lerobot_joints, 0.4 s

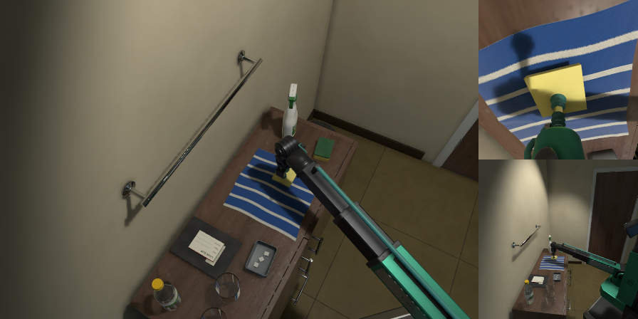R joints -23 100 143 163 0 -99 -111, 761 308 841, 0 0 -100, -72 -70 0, 0. Torso joints 403. Camera 80 594 2062, 55 -9 -83, -24 -97 -5
{"j1.pos": -23.4, "j2.pos": 99.6, "j3.pos": 142.9, "j4.pos": 162.7, "j5.pos": 0.0, "j6.pos": -99.5, "j7.pos": -110.9, "grip.pos": 0, "t1.pos": 402.7}

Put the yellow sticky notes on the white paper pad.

{"j1.pos": -29.3, "j2.pos": 103.5, "j3.pos": 147.2, "j4.pos": 166.5, "j5.pos": 0.0, "j6.pos": -103.4, "j7.pos": -105.0, "grip.pos": 0, "t1.pos": 402.7}
